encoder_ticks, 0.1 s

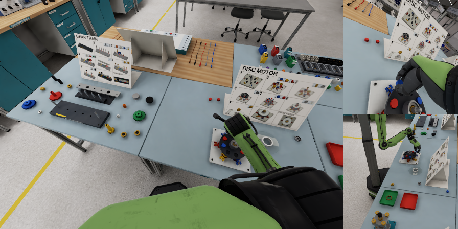R joints -12 36 126 -97 71, 375 -365 84, 1 0 -100, 53 -85 0, 12, tips 15 32 124, 24 57 125, 6 60 125, -10 43 56. Torso joints 751. Base. Head -10 56. Camera 120 -13 694, 55 -10 -83, -18 -98 0
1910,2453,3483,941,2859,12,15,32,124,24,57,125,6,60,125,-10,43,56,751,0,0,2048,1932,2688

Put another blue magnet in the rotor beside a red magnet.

1880,2469,3498,939,2896,0,15,40,122,23,53,124,6,56,123,-10,43,56,751,0,0,2048,1932,2688
